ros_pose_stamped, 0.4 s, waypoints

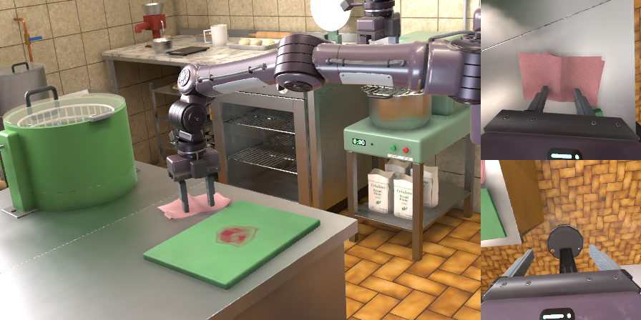R 375 31 1151, 0 0 -100, 0 -100 0, 110. L 633 396 895, 0 0 -100, -39 -92 0, 51. Camera -353 1247 1443, 66 -67 -33, -73 -68 -9
right_pose: {position: {x: 0.3747, y: 0.0307, z: 1.1513}, orientation: {x: 1.000, y: 0.000, z: -0.001, w: 0.001}}
right_gripper: {position: 0.1100}
left_pose: {position: {x: 0.6334, y: 0.3957, z: 0.8949}, orientation: {x: -0.980, y: 0.201, z: -0.001, w: 0.000}}
left_gripper: {position: 0.0507}

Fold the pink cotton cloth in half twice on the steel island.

right_pose: {position: {x: 0.3741, y: 0.0305, z: 1.1517}, orientation: {x: 1.000, y: 0.000, z: -0.001, w: 0.001}}
left_pose: {position: {x: 0.6331, y: 0.3965, z: 0.9145}, orientation: {x: -0.979, y: 0.204, z: 0.001, w: 0.000}}
left_gripper: {position: 0.0653}
